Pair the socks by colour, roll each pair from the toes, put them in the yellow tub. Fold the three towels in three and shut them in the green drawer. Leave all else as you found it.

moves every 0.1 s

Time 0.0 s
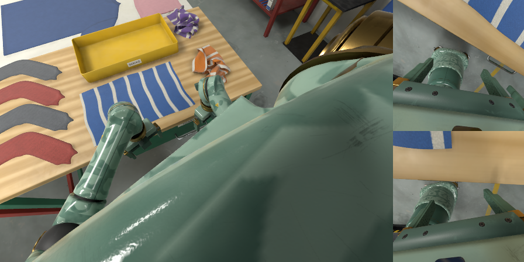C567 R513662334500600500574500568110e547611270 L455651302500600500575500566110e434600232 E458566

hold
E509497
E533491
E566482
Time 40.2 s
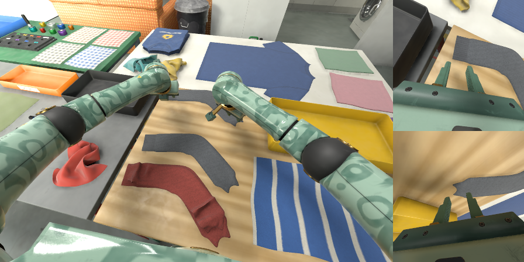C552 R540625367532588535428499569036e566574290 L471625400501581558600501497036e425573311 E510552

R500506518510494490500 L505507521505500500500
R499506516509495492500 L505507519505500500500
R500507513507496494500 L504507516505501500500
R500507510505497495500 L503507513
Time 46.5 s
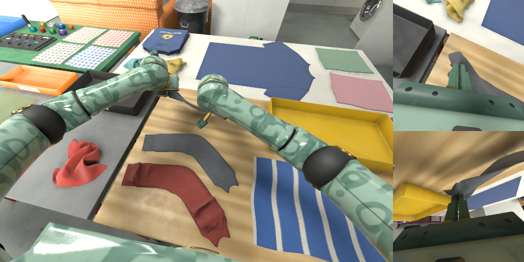C552 R532610358539578549422499563004e567579287 L472610390502576565600500496003e414570309 E510552

R493496471 L493496471
R493499471 L493499471
R493500471 L493500471
R493500471 L493499471
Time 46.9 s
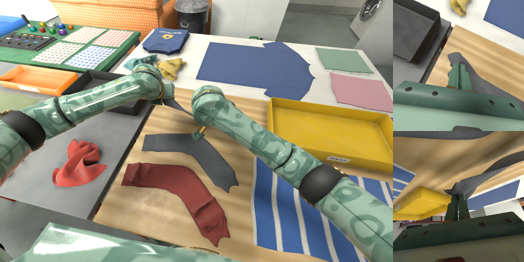C552 R529609345539578549422500563004e566588281 L469609377502576565600500496003e406570305 E510552

R493499473500500499500 L493499472
R493499476e469532465 L494499475
R495500480e464530463 L495500479
R498501483e477518474 L496500485
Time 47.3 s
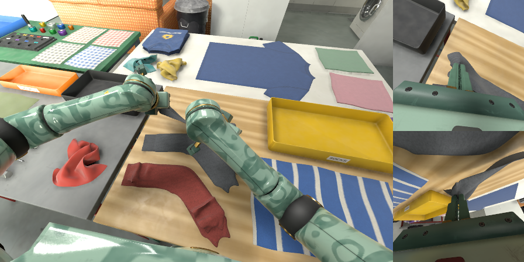C552 R526609335539578549422500562004e555600268 L467609367502576565600500497003e400571301 E510552

R500500490 L498500492
R501500497
hold
hold
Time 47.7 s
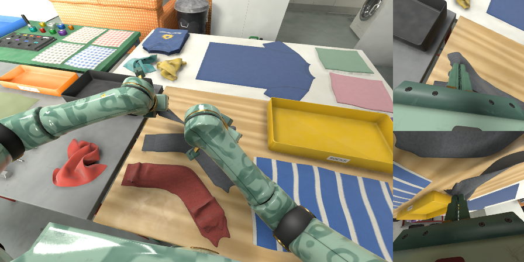C552 R526609332540578549422500563004e552602265 L466609365502577564600500497003e399571300 E510552

L500499499
hold
hold
L500499499
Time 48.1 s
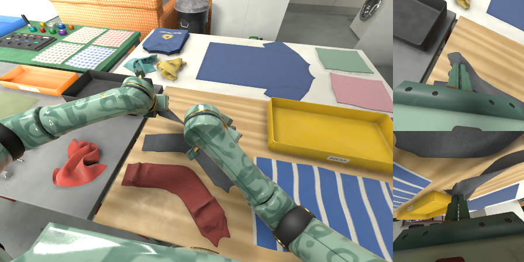C552 R526609332540578549422500563004e552602265 L466609365502576564600500497003e399571300 E510552

hold
hold
hold
hold
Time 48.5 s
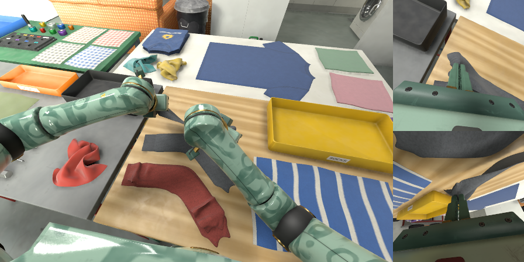C552 R526609332540578549422500563004e552602265 L466609365502576564600500497003e399571300 E510552

hold
hold
hold
hold
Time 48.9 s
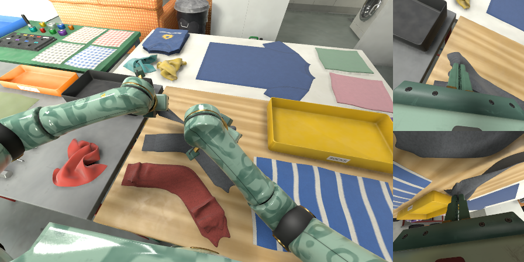C552 R526609332540578549422500563004e552602265 L466609365502576564600500497003e399571300 E510552

hold
hold
hold
R499501496 L499502495
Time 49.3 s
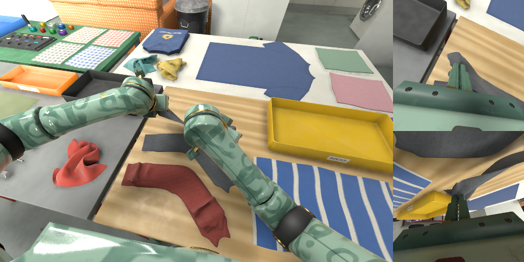C552 R526609332540578549422500563004e552602265 L466609364502576564600500497003e399571300 E510552

R499504492 L498504491
R498506488e495508486 L497505488
R498507487e492509483 L497507486
R497509486e494509483 L497510485
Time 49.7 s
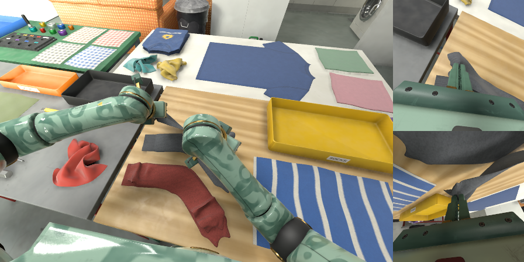C552 R525612327540578549422500563004e550605260 L465612359502576565600500497003e396572298 E510552

R498510486e496508483 L497510485
R498511486e497508484 L497511485
R497511486e498507485 L497511485
R497512487e499507485 L497513486
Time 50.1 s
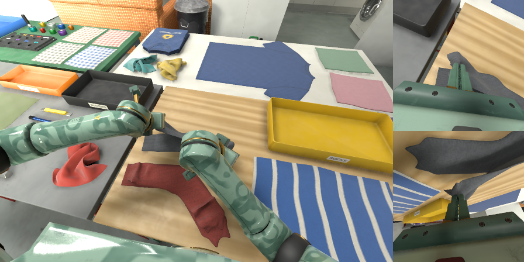C552 R524617321540578549422500563004e549608253 L463617352502576565600500497003e394574294 E510552

R498514487 L497513487
R498515487 L497515487
R498516488 L497516487
R498518489 L497517488
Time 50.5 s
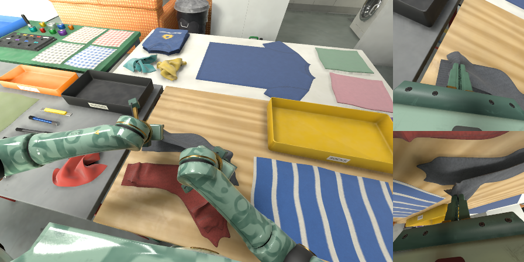C552 R523624316540577549422500563004e551611248 L462624347502576564600500497003e392576290 E510552

R498518490 L498518489
R499519491 L498520490e499504495
R499520492 L498520491
R499517494 L499516493
